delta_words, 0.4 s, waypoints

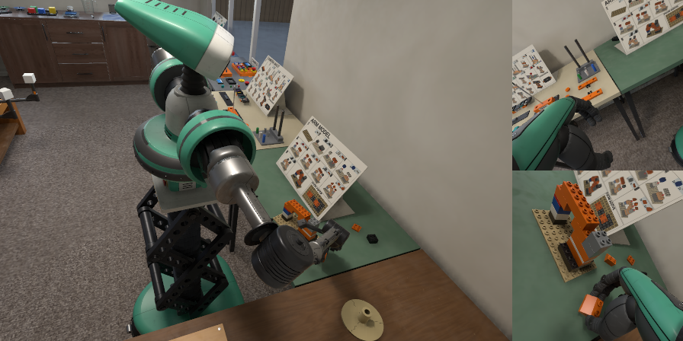R 331 837 646, 0 99 -12, 41 11 91, 26, tips 15 24 124, 24 65 126, 6 65 125, -10 42 57, -21 40 52. L -264 741 1298, 10 98 -14, -91 3 -41, 50, tips 15 -14 124, 24 -79 125, 7 -79 125, -10 -40 66, -21 -39 59. Base. Camera 884, 7 60 79, 99 -11 0

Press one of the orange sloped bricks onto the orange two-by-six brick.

R left 5 up 77 away 18 tipaway 1 cw 7 close 15t503531489i497484494m500484494r499501499l500500500 L right 0 open 1t500500500r500500499l500500500 B500500500
